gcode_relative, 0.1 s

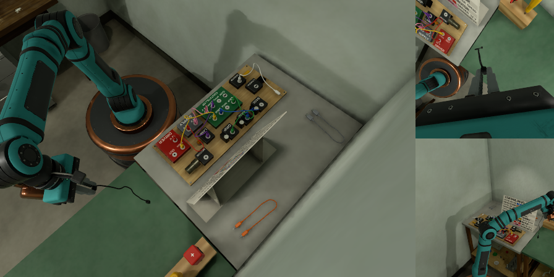R 708 -188 351, 11 20 -97, 88 -48 0, 11. Camera 1059 23 1019, -39 18 -90, 55 84 -7

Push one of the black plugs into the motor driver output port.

G91 G1 X0.0 Y0.0 Z0.0 A0.0 B0.0 C0.0 S0.4
